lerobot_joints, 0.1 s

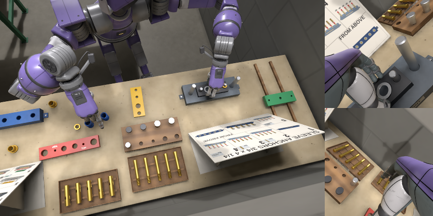R joints 117 52 -38 117 -106 115 -130, 480 -227 249, 0 0 -100, 100 0 0, 72, tips 15 -12 123, 15 105 124, 6 44 76, -10 39 70. L joints 118 78 -80 117 81 -59 16, 504 275 63, 1 0 -100, -90 43 -1, 46, tips 15 -16 125, 23 -77 126, 6 -77 126, -10 -40 66. Torso joints 331. Base. Camera 748 -120 920, -27 16 -95, 41 91 4
{"right_j1.pos": 117.3, "right_j2.pos": 52.0, "right_j3.pos": -37.8, "right_j4.pos": 117.3, "right_j5.pos": -106.3, "right_j6.pos": 114.6, "right_j7.pos": -130.0, "right_grip.pos": 75, "right_thumb_x.pos": 15.1, "right_thumb_y.pos": -12.2, "right_thumb_z.pos": 123.0, "right_index_x.pos": 15.4, "right_index_y.pos": 105.1, "right_index_z.pos": 123.9, "right_middle_x.pos": 6.1, "right_middle_y.pos": 43.9, "right_middle_z.pos": 76.0, "right_ring_x.pos": -9.8, "right_ring_y.pos": 39.4, "right_ring_z.pos": 70.3, "left_j1.pos": 117.5, "left_j2.pos": 78.2, "left_j3.pos": -79.7, "left_j4.pos": 117.4, "left_j5.pos": 81.4, "left_j6.pos": -58.8, "left_j7.pos": 16.3, "left_grip.pos": 48, "left_thumb_x.pos": 14.7, "left_thumb_y.pos": -16.1, "left_thumb_z.pos": 124.6, "left_index_x.pos": 23.2, "left_index_y.pos": -77.0, "left_index_z.pos": 125.9, "left_middle_x.pos": 6.4, "left_middle_y.pos": -77.0, "left_middle_z.pos": 125.7, "left_ring_x.pos": -9.8, "left_ring_y.pos": -40.1, "left_ring_z.pos": 65.8, "t1.pos": 331.3, "forward.pos": 0.0, "left.pos": 0.0, "turn_left.pos": 0.0}

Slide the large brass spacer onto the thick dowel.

{"right_j1.pos": 117.3, "right_j2.pos": 52.0, "right_j3.pos": -37.8, "right_j4.pos": 117.3, "right_j5.pos": -106.3, "right_j6.pos": 114.6, "right_j7.pos": -130.0, "right_grip.pos": 74, "right_thumb_x.pos": 14.9, "right_thumb_y.pos": -11.9, "right_thumb_z.pos": 123.1, "right_index_x.pos": 15.6, "right_index_y.pos": 105.7, "right_index_z.pos": 124.2, "right_middle_x.pos": 6.4, "right_middle_y.pos": 43.6, "right_middle_z.pos": 74.9, "right_ring_x.pos": -9.8, "right_ring_y.pos": 40.4, "right_ring_z.pos": 66.3, "left_j1.pos": 117.5, "left_j2.pos": 78.2, "left_j3.pos": -79.7, "left_j4.pos": 117.4, "left_j5.pos": 81.5, "left_j6.pos": -58.8, "left_j7.pos": 16.3, "left_grip.pos": 48, "left_thumb_x.pos": 14.8, "left_thumb_y.pos": -16.2, "left_thumb_z.pos": 124.6, "left_index_x.pos": 23.3, "left_index_y.pos": -76.8, "left_index_z.pos": 125.9, "left_middle_x.pos": 6.4, "left_middle_y.pos": -76.9, "left_middle_z.pos": 125.8, "left_ring_x.pos": -9.8, "left_ring_y.pos": -40.3, "left_ring_z.pos": 65.4, "t1.pos": 331.3, "forward.pos": 0.0, "left.pos": 0.0, "turn_left.pos": 0.0}
